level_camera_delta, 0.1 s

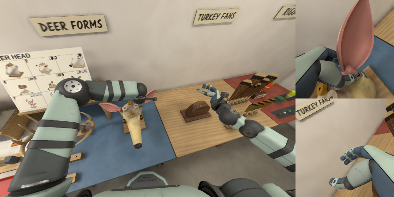R 305 379 413, -61 13 78, 79 10 61, 46, tips 13 10 105, 20 69 106, 5 68 106, -8 34 56. L -50 532 436, 5 100 6, 29 4 -96, 19, tips 12 -22 105, 20 -54 105, 4 -54 105, -8 -36 47. Base. Head -3 48. Camera 749, 0 75 66, 100 0 0

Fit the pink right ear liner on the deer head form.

R500500500500500500501i500500500m500500500r500500500 L500503500500500500486t502478493i498511496m500511495r500500500 B500500500
